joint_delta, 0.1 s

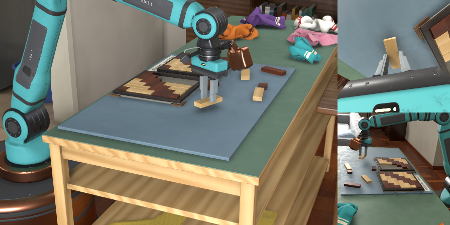R joints 19 17 88 0 75 -68, 785 -242 48, 0 0 -100, -76 65 0, 29. Camera 938 -1744 612, -17 91 -38, 98 18 -1

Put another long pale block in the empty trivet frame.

R488474513501513606490
